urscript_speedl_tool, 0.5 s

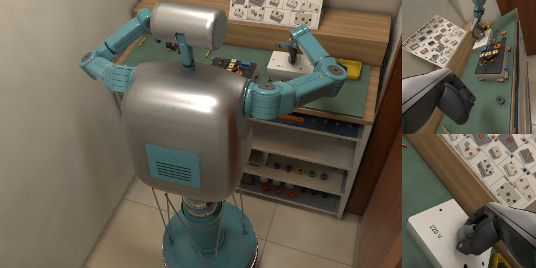R 298 1108 1403, 0 100 0, 15 0 99, 37, tips 15 19 125, 21 72 126, 4 71 125. L -204 1020 1403, 0 100 0, -87 0 -49, 0, tips 21 -44 80, 17 -48 125, 7 -43 75. Base. Camera 1984, -8 74 66, 99 10 0

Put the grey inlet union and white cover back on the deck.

speedl(in_tool([0.000, 0.000, 0.000, 0.00, 0.00, 0.00]), a=5) # right
rq_move(217) # right
set_thumb([0.004, 0.054, -0.014]) # right
set_index([-0.002, -0.037, -0.012]) # right
set_middle([-0.001, -0.021, -0.006]) # right
speedl(in_tool([0.000, 0.000, 0.000, 0.00, 0.00, 0.00]), a=5) # left
rq_move(255) # left
set_thumb([0.000, 0.000, 0.000]) # left
set_index([0.000, 0.000, 0.000]) # left
set_middle([0.000, 0.000, 0.000]) # left
set_base([0.000, 0.000, 0.000])
